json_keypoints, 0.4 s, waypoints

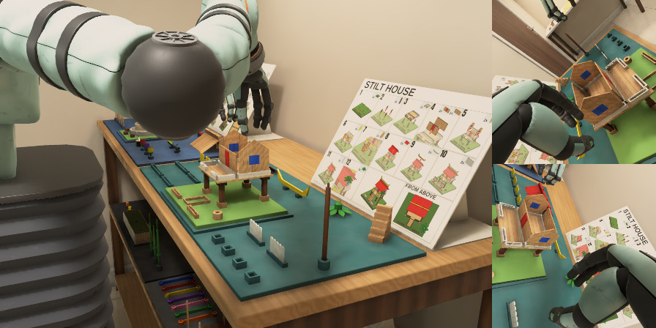R 410 -191 228, 1 1 -100, 80 60 1, 40, tips 13 13 104, 18 66 105, 3 65 106. L 489 118 184, 3 -9 -100, -19 98 -9, 22, tips 13 -22 104, 18 -57 105, 4 -57 105. Base. Camera 77 -902 388, 40 87 -28, 91 -41 0
{"right": {"points": [409.2, -192.0, 348.0, 386.1, -209.4, 227.7, 434.0, -173.0, 228.3], "thumb": [12.8, 12.7, 104.3], "index": [17.8, 65.6, 105.3], "middle": [3.3, 65.4, 105.6]}, "left": {"points": [485.5, 129.1, 303.1, 485.4, 138.7, 181.7, 493.2, 98.1, 185.6], "thumb": [12.6, -22.5, 104.1], "index": [18.0, -56.6, 105.1], "middle": [3.8, -56.7, 105.4]}, "base": [0.0, 0.0, 0.000]}

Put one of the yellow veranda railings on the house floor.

{"right": {"points": [409.1, -191.8, 348.1, 385.8, -209.3, 227.8, 434.0, -172.7, 228.4], "thumb": [12.8, 12.5, 104.3], "index": [17.8, 65.3, 105.3], "middle": [3.4, 65.5, 105.5]}, "left": {"points": [487.9, 170.6, 282.9, 480.9, 179.5, 161.6, 506.8, 146.9, 164.9], "thumb": [12.8, -23.1, 104.1], "index": [18.0, -56.1, 105.1], "middle": [3.9, -56.3, 105.4]}, "base": [0.0, 0.1, 0.000]}
